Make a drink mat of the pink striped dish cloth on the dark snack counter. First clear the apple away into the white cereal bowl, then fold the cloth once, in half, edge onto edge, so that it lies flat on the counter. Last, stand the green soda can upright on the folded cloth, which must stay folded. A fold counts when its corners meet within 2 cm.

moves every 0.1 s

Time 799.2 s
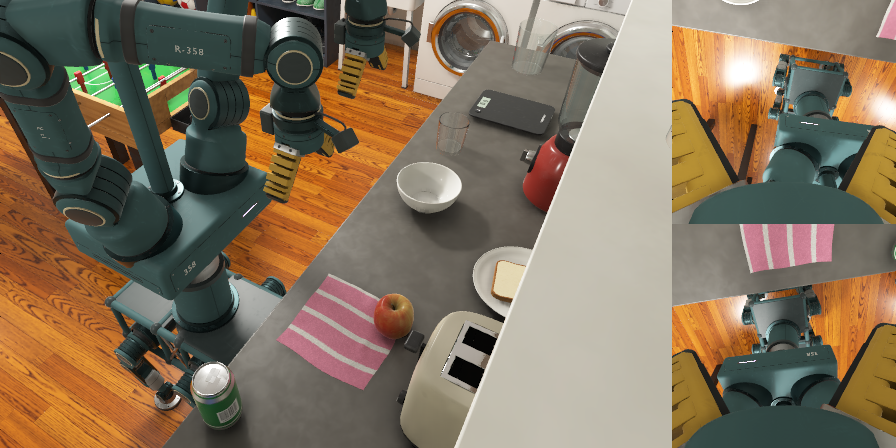C545 R487620395500600500450500414087e402565393 L513618463500600500450500413087e453565522

hold
R497504496500497500500 L501503495500502500500
R492510490500492500500 L502509488500504500500
R487515483500487500500 L504516477500508500500
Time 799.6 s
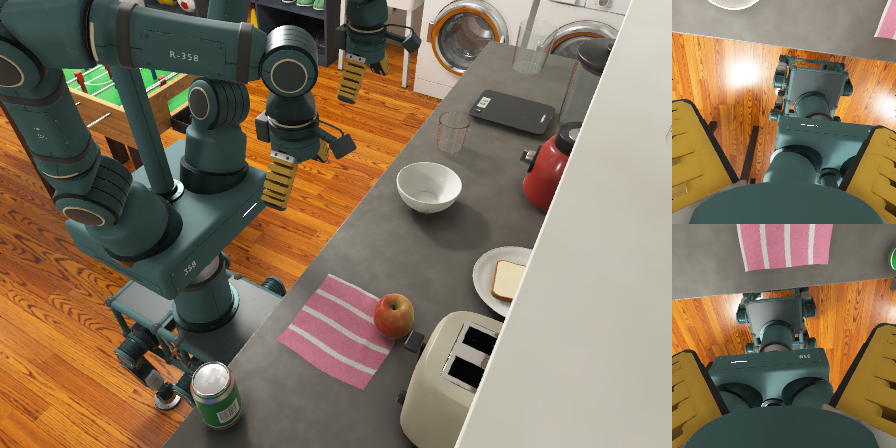C545 R485622393500600500455500411087e401565392 L513619460500600500448500415087e454565521

R484519479500483500500 L505522467500511500500
R483520478500482500500 L506526461500513500500
R483521478500482500500 L507528458500514500500
R483521478500482500500 L508530457500515500500
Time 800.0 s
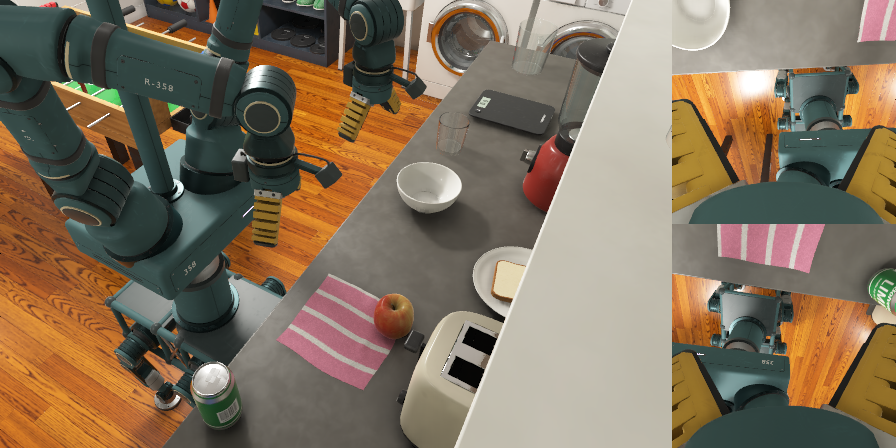C545 R477631383500600500482500402087e395565390 L516631442500600501431500428087e464566510

R483521478500482500500 L507530457499515500500
R483520478500482500500 L507529457499514499500
R482520478500483500500 L507529458499514499500
R482521478500482500500 L507530457500515500500
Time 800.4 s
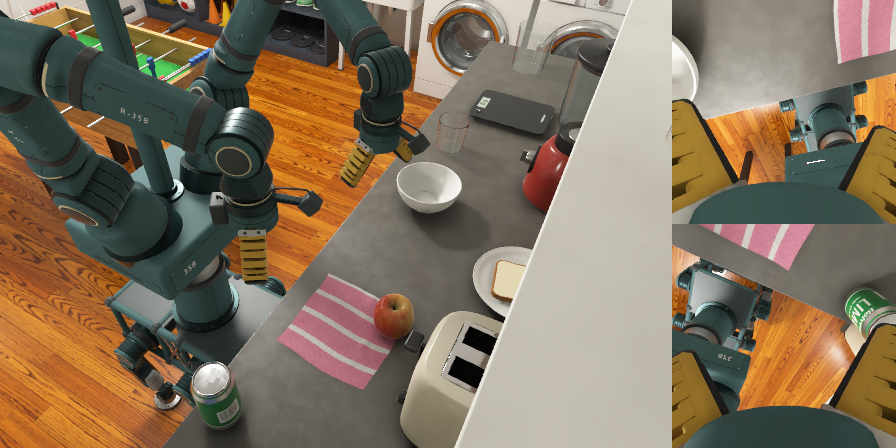C545 R470640373500600500508500400087e391566389 L519644424500600500417500444087e476571495

R483520478500482500500 L507529458500515500500
R483520478500482500500 L507530456499515499500
R483521478500482500500 L507530456499515499500
R485518481500485500500 L507530457500514500500
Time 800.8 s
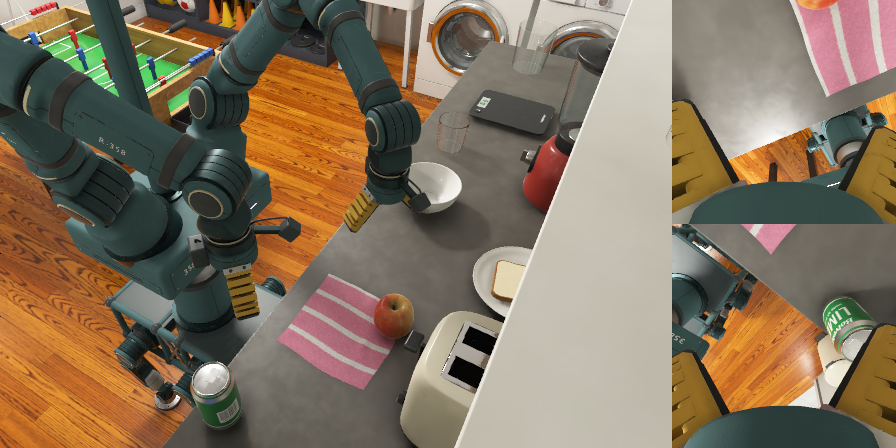C545 R462649364500600501534500406087e389566387 L522657406500600501407500464087e485579479

R489513486499489500500 L508531458500513500500
R493507492499493500500 L508530460499509500500
L507528464499504499500
L505524470
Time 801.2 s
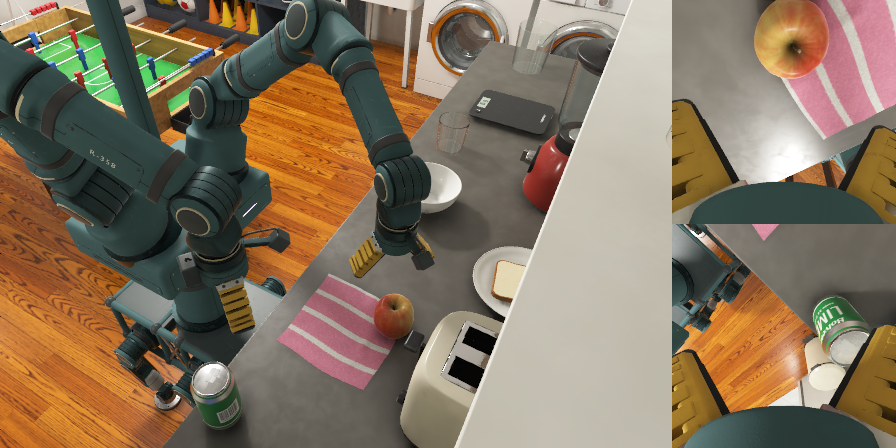C545 R460652361500600500542500409087e388566386 L524668391499600501403500474087e491591463

L503517479
L502509489
R500500501 L501503496
hold
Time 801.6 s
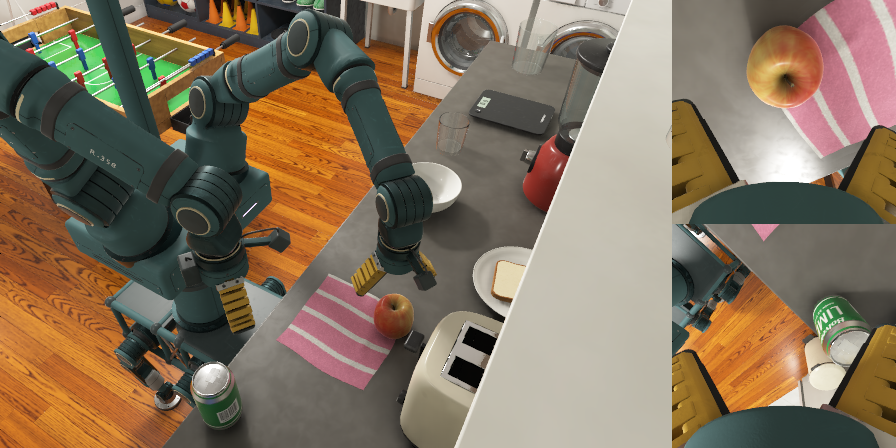C545 R460652361500600500542500409087e388566386 L525673385500600500403500474087e492596457

hold
L501501499
L502510496
L503520492
L503528491
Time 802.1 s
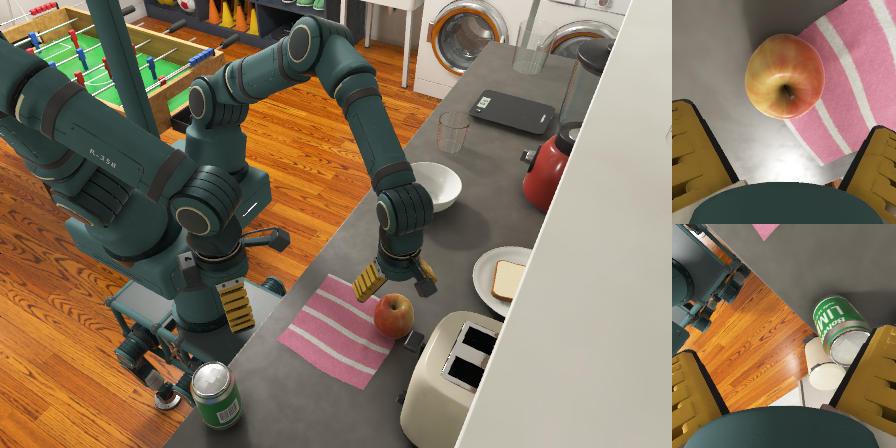C545 R460652361500600500542500409087e388566386 L526677383500600500403500474087e493599455

L503530492
R500500500 L502529495
L501526498500500500475
L500523499
